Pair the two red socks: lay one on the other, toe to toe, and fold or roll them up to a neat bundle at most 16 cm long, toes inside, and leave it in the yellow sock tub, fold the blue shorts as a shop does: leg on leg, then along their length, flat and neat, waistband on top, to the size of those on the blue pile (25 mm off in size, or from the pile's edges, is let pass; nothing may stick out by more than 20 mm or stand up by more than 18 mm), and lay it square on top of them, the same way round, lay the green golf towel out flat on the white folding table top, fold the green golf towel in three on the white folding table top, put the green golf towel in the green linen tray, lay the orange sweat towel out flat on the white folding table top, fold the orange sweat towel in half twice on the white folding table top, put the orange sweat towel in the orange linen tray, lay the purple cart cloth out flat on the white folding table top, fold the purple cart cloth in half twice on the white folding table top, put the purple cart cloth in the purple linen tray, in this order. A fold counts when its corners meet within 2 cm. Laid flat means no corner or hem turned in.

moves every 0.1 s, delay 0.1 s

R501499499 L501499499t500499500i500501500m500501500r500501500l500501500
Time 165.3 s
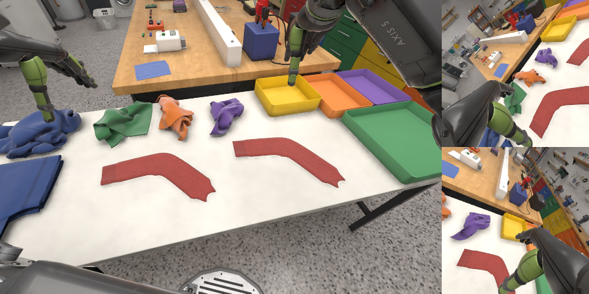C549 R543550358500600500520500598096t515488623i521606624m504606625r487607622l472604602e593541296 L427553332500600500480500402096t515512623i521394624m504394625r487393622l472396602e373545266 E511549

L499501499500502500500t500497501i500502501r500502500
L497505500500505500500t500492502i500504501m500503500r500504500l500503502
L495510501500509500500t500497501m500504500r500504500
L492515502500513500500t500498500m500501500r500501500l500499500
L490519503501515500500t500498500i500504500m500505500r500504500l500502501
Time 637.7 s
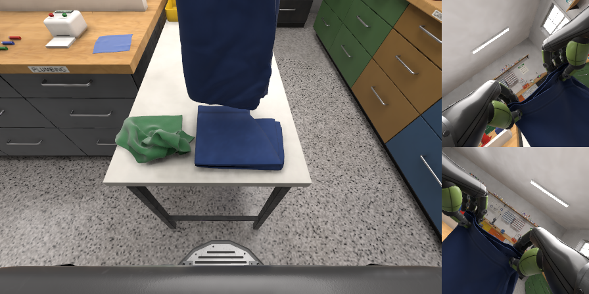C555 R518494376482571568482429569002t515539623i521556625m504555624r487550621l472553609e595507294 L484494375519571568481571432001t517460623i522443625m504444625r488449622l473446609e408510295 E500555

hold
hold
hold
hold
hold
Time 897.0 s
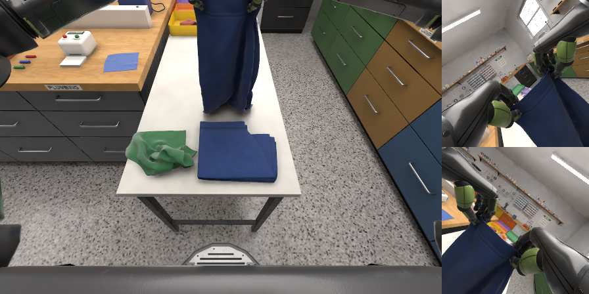C555 R521547399486585550477448582000t516543622i521559625m504556625r487553622l472555609e592521304 L490546401522586547463552423000t516458623i521443625m504445625r488449622l472447609e416529307 E500555

R499500487 L500500486497500501500
R499500487498499500500e503495497 L500500486497500501500
R500500487497499499500 L501501486498500501500
R500500487497499499500 L500501486498500502500
R500500486497499499500 L499501486498500502500
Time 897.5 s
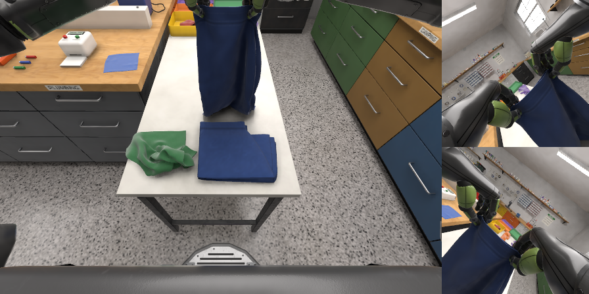C555 R521548392487588546474452584000t516543622i521559625m504556625r487553622l472555609e594519301 L490548394520588543462547420000t516458623i521443625m504445625r488449622l472447609e412528305 E500555

R500499486498499499500 L499500486497500501500
R499500487498499500500 L500500486e497496497
R499500487497499500500 L500501486498500501500
R500500487497499499500 L500501486498500501500
R500500487 L500500487498500501500
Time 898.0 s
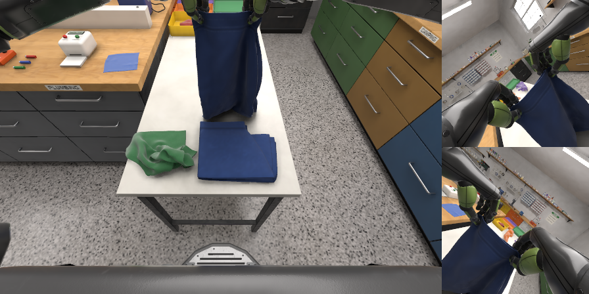C555 R521549386487590541472457586000t516543622i521559625m504556625r487553622l472555609e597518300 L489549387518590539461543419000t516458623i521443625m504445625r488449622l472447609e410526303 E500555

R500500489498500499500 L500500490498500501500
R499499492 L500500492
R499499495 L500500494499501500500
hold
R500499498
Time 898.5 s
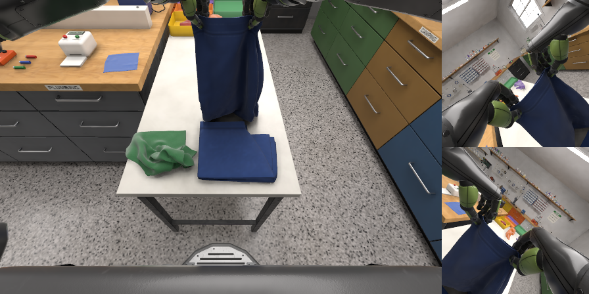C555 R521549382488591539471459587000t516543622i521559625m504556625r487553622l472555609e598518298 L490549383518591537460541418000t516458623i521443625m504445625r488449622l472447609e408526302 E500555

hold
hold
hold
hold
R501498499 L499498500
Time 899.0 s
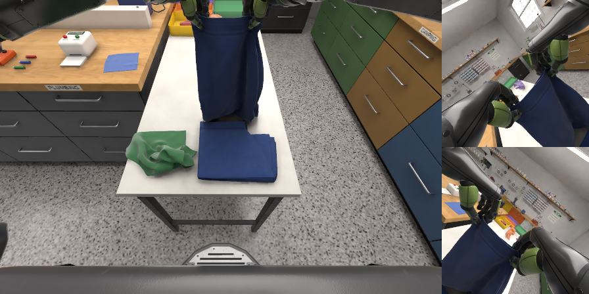C555 R521549382488591539471459587000t516543622i521559625m504556625r487553622l472555609e598518298 L489550383518591536460541418000t516458623i521443625m504445625r488449622l472447609e408526302 E500555

R501498500
L500499499
hold
hold
hold
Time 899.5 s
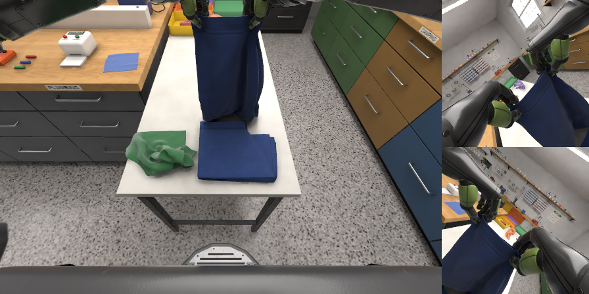C555 R521549382488591539471459587000t516543622i521559625m504556625r487553622l472555609e598518298 L489549384518591536460541418000t516458623i521443625m504445625r488449622l472447609e408526302 E500555

hold
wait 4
R500499495499500500500 L499499495500499501500
R500500492 L499500492499499501500
R499500488498500500500 L499500489498500501500
R499500486497500499500 L499500486497500501500
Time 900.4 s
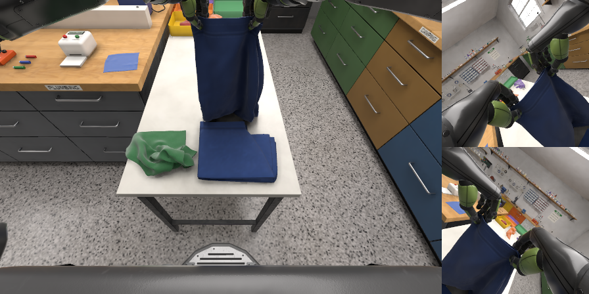C555 R521550381488592538471460587000t516543622i521559625m504556625r487553622l472555609e598518298 L489550382517592536461540417000t516458623i521443625m504445625r488449622l472447609e408526302 E500555

R499500484496500499500e501494497 L499501484497500502500
R499500483496500499500 L499502483497500502500
R499500482496500499500 L499502483496500502500
R499501482496500499500 L499502483496500502500
R499501482496500499500 L499501484496500502500
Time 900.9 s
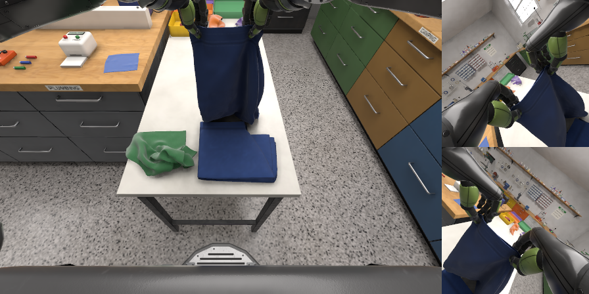C555 R520551373489594532470466589000t516543622i521559625m504556625r487553622l472555609e600516296 L489552374514594530459533415000t516458623i521443625m504445625r488449622l472447609e406524300 E500555

R499501483496500499500 L499501484496500501500e498495497
R499501483496500499500 L500501484497501501500
R499501482496500499500 L500502483497502502500
R499502482496500498500 L499502483496502502500
R498501483497499498500 L499501483496502502500
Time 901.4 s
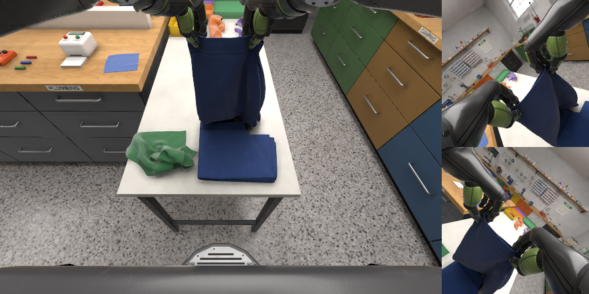C555 R520553364491596525470474592000t516543622i521559625m504556625r487553622l472555609e601515295 L488554366511596524457527414000t516458623i521443625m504445625r488449622l472447609e404523298 E500555

R498501483496500499500e500495496 L499501483497501502500
R499501482496500499500 L499501483497501502500
R500501482497500499500 L500501482496501502500
R500500482497500499500 L500501482496500502500
R500501482496500499500 L500501483497500502500e499495497
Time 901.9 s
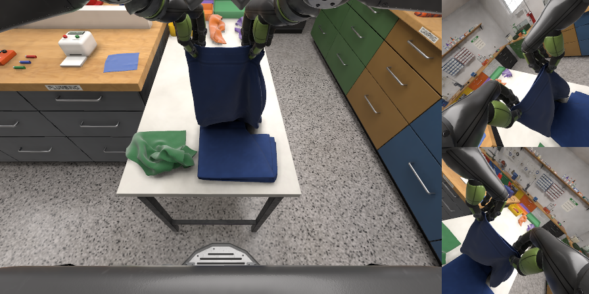C555 R520554355494598519469480593000t516543622i521559625m504556625r487553622l472555609e602512293 L488554357509598517455519413000t516458623i521443625m504445625r488449622l472447609e402522297 E500555

R500501482497500499500 L500500483497500501500e498494496
R500500483497500499500 L500500483497500501500
R499499483496500499500 L500500483497500502500
R499500482496499499500 L500500482497500502500
R500500482497499499500 L500500483497501502500
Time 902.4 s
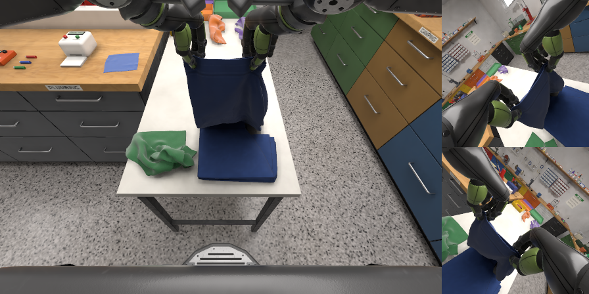C555 R519555346495599512469487594000t516543622i521559625m504556625r487553622l472555609e603511291 L488556348506599512454513412000t516458623i521443625m504445625r488449622l472447609e401519295 E500555

R500499485497499499500 L500500485497501501500
R500499487497499499500 L500500487497501501500
R500499490498499499500 L500500490498501501500
R500499493 L500499493
hold
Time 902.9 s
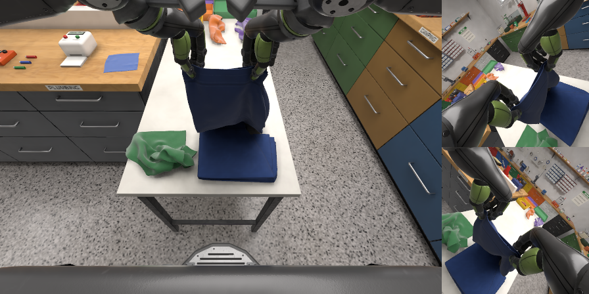C555 R519556338497600507467492594000t516542622i521559625m504556625r487553622l472555609e603510290 L488556341503600507453507412000t516458623i521443625m504445625r488449622l472447609e401518294 E500555

hold
L500499498
hold
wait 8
R500497498 L500498499
R499496498 L500497499
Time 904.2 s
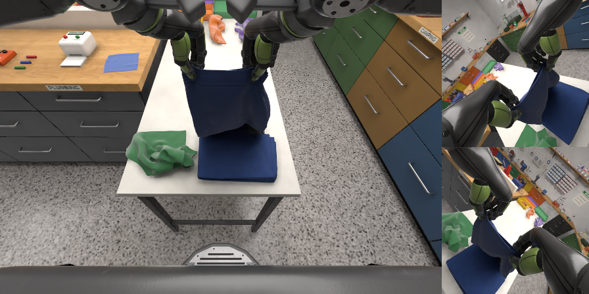C555 R519556338497600507467493594000t516542622i521559625m504556625r487553622l472555609e603510290 L488556340503600506453507412000t516458623i521443625m504445625r488449622l472447609e400518294 E500555

R499495499 L500495499
R500495500e498496499 L500495500
R500494500 L500495500
R500493499 L500494499
R499493499499500499500 L500494499
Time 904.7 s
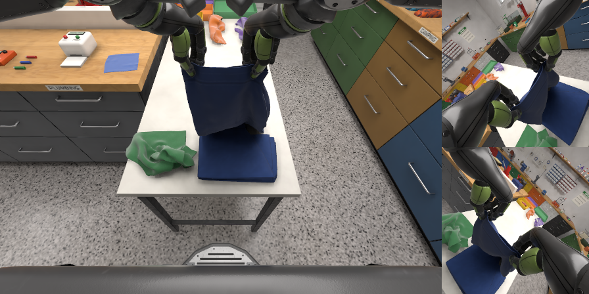C555 R519554338497600507467493594000t516542622i521559625m504556625r487553622l472555609e603509289 L488555341503600506453507412000t516458623i521443625m504445625r488449622l472447609e401518294 E500555

R499493500 L500494500
R499494500500500500500 L500495500499501500500
R499495499 L500496499
L500497499
R500497499 L500497499
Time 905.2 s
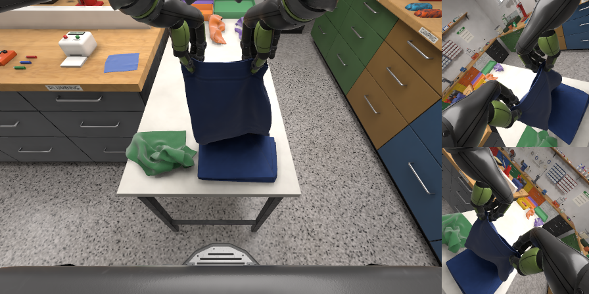C555 R519552338498600506467493594000t516542622i521559625m504556625r487553622l472555609e602508289 L488552341503600505452506413000t516458623i521443625m504445625r488449622l472447609e401517294 E500555

hold
L500498499
hold
hold
hold
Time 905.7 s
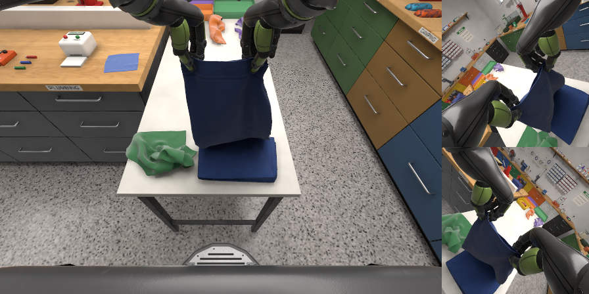C555 R519551338498600506467493594000t516542622i521559625m504556625r487553622l472555609e602507289 L488552341503600505452506413000t516458623i521443625m504445625r488449622l472447609e401517294 E500555

hold
hold
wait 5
R500499498 L500499498
R500499497500501500500 L500500498500501501500
R500499495500503500500 L499500498500502501500
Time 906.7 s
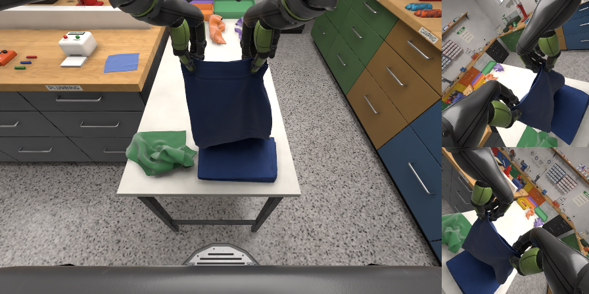C555 R519551338498600506467494594000t516542622i521559625m504556625r487553622l472555609e602507289 L488552341503600505452506413000t516458623i521443625m504445625r488449622l472447609e401517294 E500555

R499499494499503500500 L499500497500503500500
R499500493499503500500 L499501496500503500500
R499500493500503500500 L500501497499503500500
R499500493500503499500 L500501497499503501500
R500499493499504499500 L500501497499503501500
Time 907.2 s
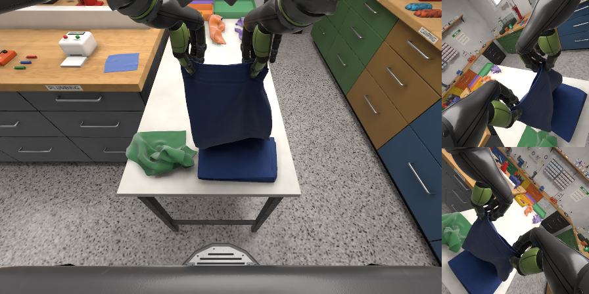C555 R518552336498600505472494596000t516542622i521559625m504556625r487553622l472555609e601506289 L487553340503600504447505415000t516458623i521443625m504445625r488449622l472447609e401518294 E500555

R500499493499504500500 L500501497500504500500
R499500493499503500500 L499501497500504500500
R499500494499503500500 L499501496
R499499495500503500500 L500500497499502500500
R500499496
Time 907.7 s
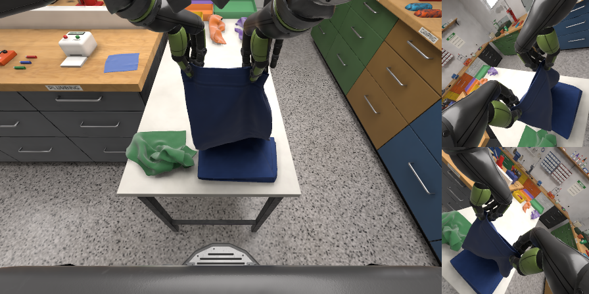C555 R518553333499600504479496598000t516542622i521559625m504556625r487553622l472555609e599504289 L487554339502600504442504419000t516458623i521443625m504445625r488449622l472447609e400519294 E500555

R500499497500501500500 L500499498500501501500
hold
hold
L500499499
hold
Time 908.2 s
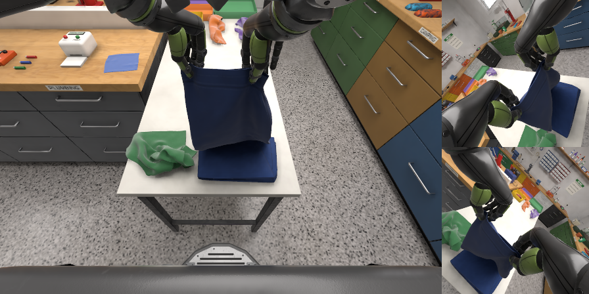C555 R518553332499600504480496598000t516542622i521559625m504556625r487553622l472555609e599504289 L487554339501600503441503419000t516458623i521443625m504445625r488449622l472447609e400520294 E500555

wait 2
R500499497 L500500498500501500500
R500499496500501500500 L500500497
R499499495 L499501497500501500500
R498499494499501500500 L499501496500501500500
R498500494499502500500 L499502496500502500500
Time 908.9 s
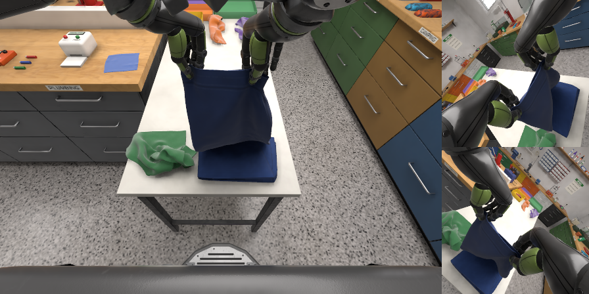C555 R518553331499600504481496598000t516542622i521559625m504556625r487553622l472555609e598504289 L487555338502600503440503420000t516458623i521443625m504445625r488449622l472447609e399520294 E500555

R498500494 L498502495499502500500
R497500494500502500500 L498502495499502500500
R497500494 L499502496500502500500e498500498
R498500494499502500500 L499502496500502500500
R499500494499502500500 L499502496500502500500
